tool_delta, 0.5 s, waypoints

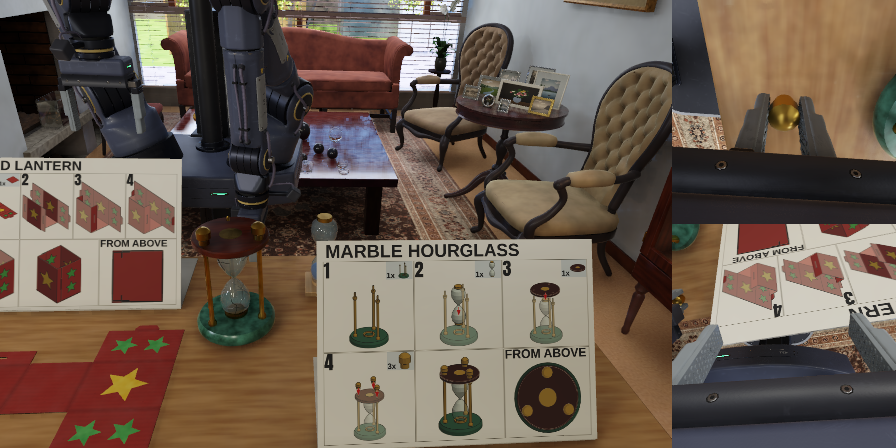R -412 267 878, 0 100 0, -100 0 2, 110. L -160 561 925, 0 100 0, -1 0 -100, 24. Base. Camera 615, 2 46 89, 100 -3 0

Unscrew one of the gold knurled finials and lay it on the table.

R500500500 L497500531500500500476 B500500500
